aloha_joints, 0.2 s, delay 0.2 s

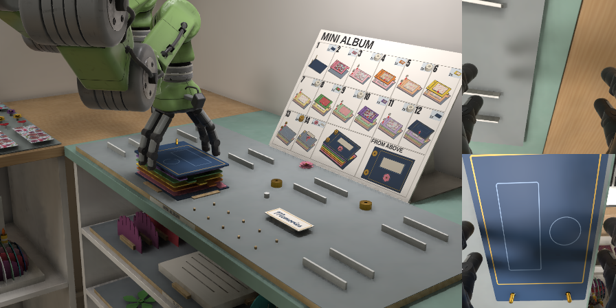R joints -44 1 35 67 132 131 -3, 400 100 868, 1 -2 -100, -100 2 -1, 126, tips 19 -72 147, 18 71 147, -18 71 147, -18 -71 147. L joints 29 12 32 59 47 -129 -66, 503 435 887, 0 0 -100, -12 99 0, 122, tips 18 69 147, 18 -69 147, -18 -69 147, -18 69 147. Torso joints 781. Base. Camera -225 -936 1277, 55 77 -32, 81 -58 1
[0.511, 0.206, 0.558, 1.037, 0.814, -2.256, -1.152, 0.96, 0.018, 0.069, 0.147, 0.018, -0.069, 0.147, -0.018, -0.069, 0.147, -0.018, 0.069, 0.147, -0.760, 0.017, 0.616, 1.171, 2.297, 2.279, -0.051, 1.00, 0.019, -0.072, 0.147, 0.018, 0.071, 0.147, -0.018, 0.071, 0.147, -0.018, -0.071, 0.147, 0.781, 0.000, 0.000, 0.000]

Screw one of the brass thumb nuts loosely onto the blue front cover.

[0.511, 0.206, 0.558, 1.037, 0.814, -2.256, -1.152, 0.96, 0.018, 0.069, 0.146, 0.018, -0.068, 0.147, -0.018, -0.069, 0.147, -0.018, 0.068, 0.147, -0.747, -0.017, 0.730, 1.165, 2.205, 2.412, -0.201, 1.00, 0.019, -0.072, 0.146, 0.018, 0.072, 0.146, -0.018, 0.071, 0.147, -0.018, -0.071, 0.146, 0.781, 0.000, 0.000, 0.000]
